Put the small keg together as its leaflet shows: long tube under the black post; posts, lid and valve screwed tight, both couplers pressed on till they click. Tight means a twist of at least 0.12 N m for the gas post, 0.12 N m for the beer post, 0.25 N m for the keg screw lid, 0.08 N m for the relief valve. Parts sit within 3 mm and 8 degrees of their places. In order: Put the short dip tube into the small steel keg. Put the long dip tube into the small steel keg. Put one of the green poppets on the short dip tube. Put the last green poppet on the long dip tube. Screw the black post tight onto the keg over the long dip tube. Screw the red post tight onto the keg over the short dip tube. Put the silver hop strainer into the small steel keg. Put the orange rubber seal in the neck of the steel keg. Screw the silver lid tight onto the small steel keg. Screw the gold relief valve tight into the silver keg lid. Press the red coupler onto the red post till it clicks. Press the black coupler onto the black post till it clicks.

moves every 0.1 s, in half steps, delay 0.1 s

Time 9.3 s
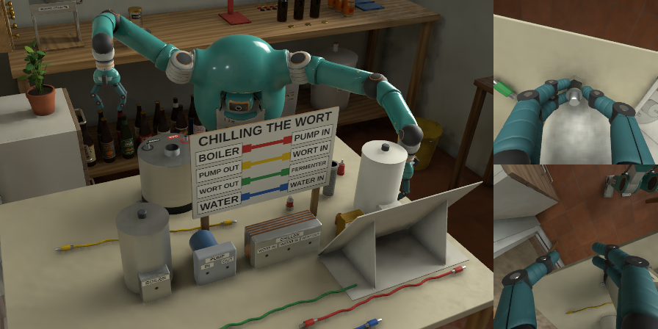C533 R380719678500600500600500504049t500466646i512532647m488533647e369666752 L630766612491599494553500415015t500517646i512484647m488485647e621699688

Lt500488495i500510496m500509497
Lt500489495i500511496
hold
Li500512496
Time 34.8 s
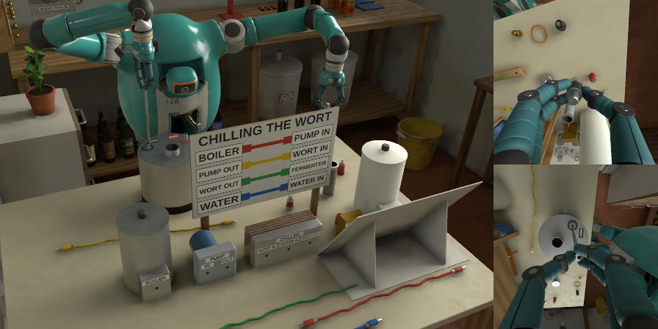C533 R424669618497600507452492587000t500492645i512505645m488510646e355633619 L576714671494600492599507515011t500515645i512485647m488488646e567656750

R497500497500500503500
hold
hold
hold
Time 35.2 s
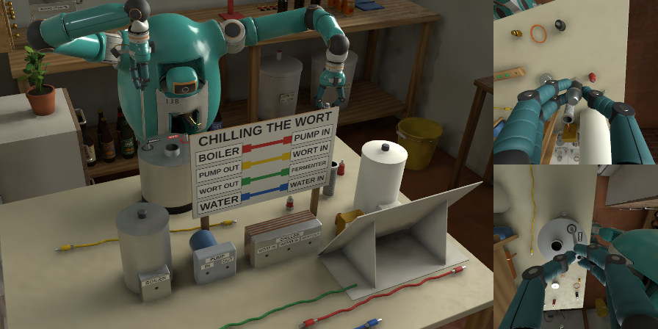C533 R422669617496600507452491587000t500492645i512505646m488510646e354634619 L576714671494600492599507515011t500515645i512485647m488488646e567656750

R504502502
R508506503
R508506503
R506504500
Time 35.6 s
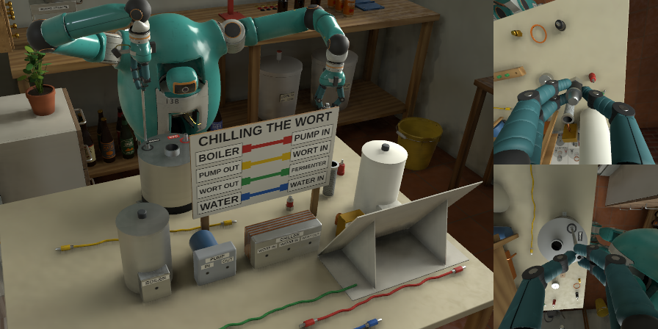C533 R423670618495600507452491587000t500492645i512505646m488510646e355634619 L576714671494600492599507515011t500515645i512485647m488488646e567656750

R503502500
hold
hold
hold
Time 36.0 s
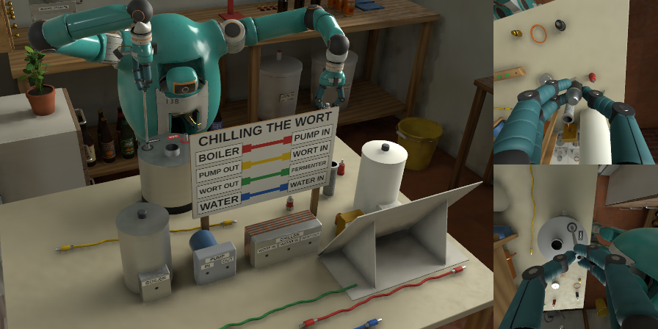C533 R424671618495600507452491587000t500492645i512505646m488510646e355634618 L576714671494600492599507515011t500515645i512485647m488488646e567656750

R499502501
R497506503
R499508501
R500506500
R500504500
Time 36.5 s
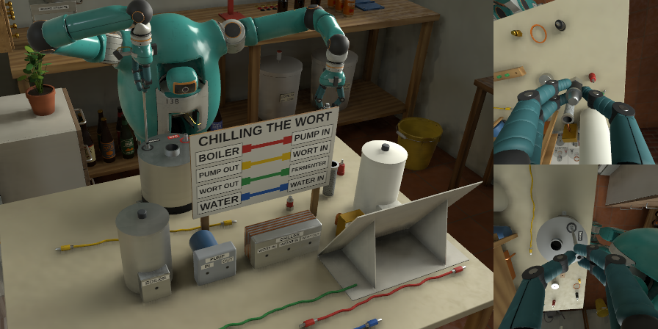C533 R424672618495600507452492587000t500492645i512505646m488510646e355634618 L576714671494600492599507515011t500515645i512485647m488488646e567656750

R500504500
R500504500
R499504501
hold
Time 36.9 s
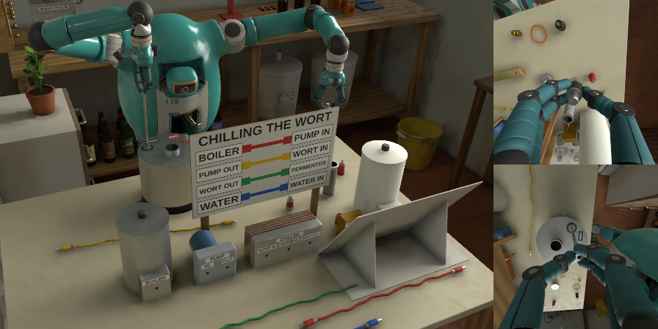C533 R424672618495600507452491587000t500492645i512505646m488510646e355635618 L576714671494600492599507515011t500515645i512485647m488488646e567656750

R499504501
R500506500
R501508499i500496499m500489495
hold
